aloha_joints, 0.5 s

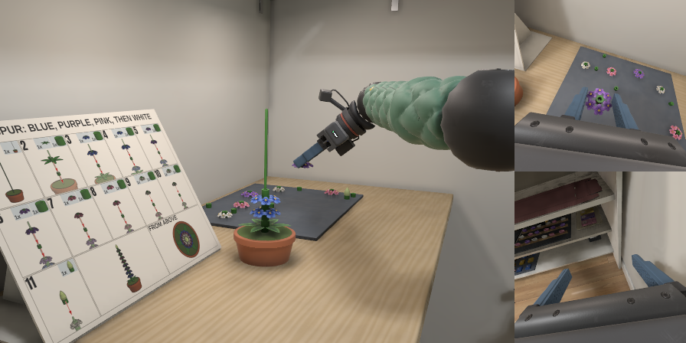R joints -35 -1 0 143 1 -50 -1, 454 -242 565, 84 0 -54, 0 -100 0, 110. L joints 92 39 -91 104 42 -76 -101, 923 144 906, 76 11 -64, 14 -99 0, 45. Torso joints 480. Base. Camera 492 1173 1082, 46 -87 -18, -88 -47 1
[1.610, 0.685, -1.595, 1.814, 0.739, -1.332, -1.757, 0.41, -0.616, -0.016, 0.007, 2.488, 0.010, -0.868, -0.023, 1.00, 0.480, 0.000, 0.000, 0.000]

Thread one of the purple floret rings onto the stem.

[1.686, 0.835, -1.558, 1.941, 0.814, -1.452, -1.750, 0.37, -0.614, -0.016, 0.008, 2.490, 0.011, -0.873, -0.023, 1.00, 0.478, 0.000, 0.000, 0.000]
